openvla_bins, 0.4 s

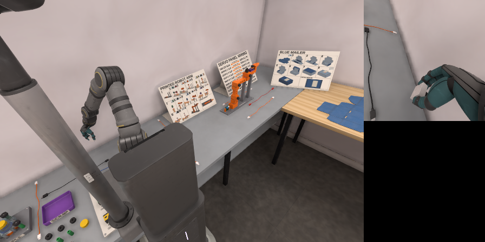R -533 100 980, 18 80 58, -93 -6 37, 24, tips 12 19 104, 20 56 106, 5 55 105. Base. Camera 785, -11 -78 -62

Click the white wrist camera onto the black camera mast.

186 85 148 139 144 151 29 128 128 128 128 128 128 128 128 128 128 128 128
